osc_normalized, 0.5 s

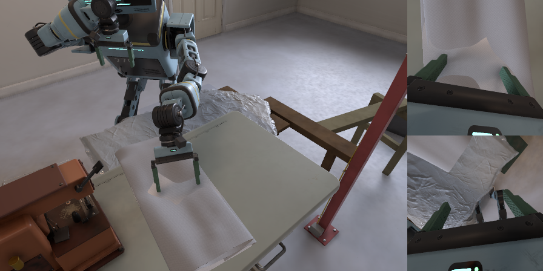R 428 56 404, 0 0 -100, 0 -100 0, 110. L 845 370 230, 56 22 -80, 36 -93 0, 110. Camera 1350 509 875, -75 -9 -66, -12 99 0

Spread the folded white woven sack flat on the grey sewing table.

[0.000, 0.000, 0.000, 0.000, 0.000, 0.000, -1.00, -0.081, -0.060, 0.283, -0.033, 0.048, 0.037, -0.99]
